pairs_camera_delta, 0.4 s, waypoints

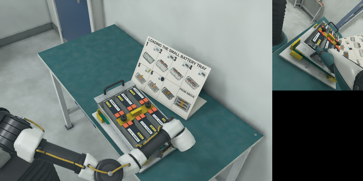R 114 266 1228, 3 67 74, -59 -59 56, 0, tips 65 96 79, 23 71 102, 5 73 107, -13 72 103, -31 66 90. Base. Camera 1104, -1 -72 -70

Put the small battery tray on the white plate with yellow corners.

position x=-7 y=+0 z=+8 rotation rx=-0.3 ry=-0.2 rz=+0.2 thumb thumb_x=-1 thumb_y=+0 thumb_z=+1 index index_x=+0 index_y=+9 index_z=+3 middle middle_x=-1 middle_y=+16 middle_z=+4 ring ring_x=+0 ring_y=+7 ring_z=+2 little little_x=-1 little_y=+2 little_z=+0 | base forward=+0 left=+0 turn_left=+0.0
